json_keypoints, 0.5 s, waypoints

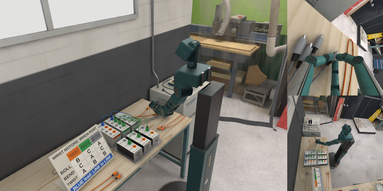R 438 -361 32, -47 -64 -61, -88 26 40, 9, tips 0 -13 152, 9 5 150, -12 7 152. Base. Camera -559 1183 1252, 56 -67 -48, -78 -63 -2
{"arm": {"points": [493.4, -284.6, 105.6, 450.3, -364.9, 26.3, 424.9, -357.5, 37.8], "thumb": [0.0, -13.5, 151.7], "index": [9.2, 5.3, 149.8], "middle": [-12.3, 7.1, 151.7]}, "base": [0.0, 0.0, 0.000]}

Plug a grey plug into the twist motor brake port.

{"arm": {"points": [494.1, -284.3, 100.2, 447.1, -363.6, 22.7, 429.5, -358.5, 30.7], "thumb": [0.0, -11.5, 150.5], "index": [8.8, 5.7, 149.8], "middle": [-9.3, 4.1, 150.4]}, "base": [-0.1, 0.0, 0.000]}
